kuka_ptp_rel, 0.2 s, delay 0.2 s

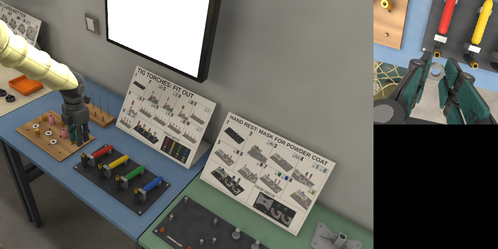R joints 168 8 2 127 -13 -42 9, 560 -247 181, 0 0 -100, 0 -100 0, 22. Torso joints 555. Base. Camera 21 -1010 1026, 66 39 -64, 57 -81 10

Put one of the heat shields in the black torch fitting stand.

PTP_REL {A1 -1.00, A2 -0.11, A3 -0.16, A4 0.40, A5 -0.16, A6 1.44, A7 0.05}
GRIP(19.1)
